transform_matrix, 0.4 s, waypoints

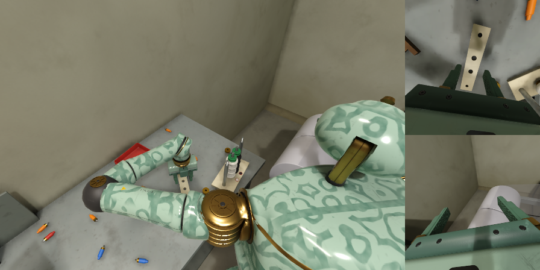R 520 -341 1007, 92 -20 -34, -21 -98 2, 110. L 392 334 853, -1 0 -100, 15 -99 0, 51. Base. Camera -115 312 1594, 72 -8 -69, -11 -99 1
right matrix: 0.340 -0.207 0.917 0.520 -0.048 -0.978 -0.202 -0.341 0.939 0.024 -0.343 1.007; gripper: 0.110
left matrix: 0.989 0.145 -0.008 0.392 0.145 -0.989 0.001 0.334 -0.008 -0.002 -1.000 0.853; gripper: 0.051
base: 0.000 0.000 0.000

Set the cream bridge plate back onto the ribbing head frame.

right matrix: 0.338 -0.207 0.918 0.520 -0.047 -0.978 -0.203 -0.342 0.940 0.026 -0.340 1.007
left matrix: 0.989 0.145 -0.006 0.393 0.145 -0.989 0.002 0.334 -0.006 -0.003 -1.000 0.813
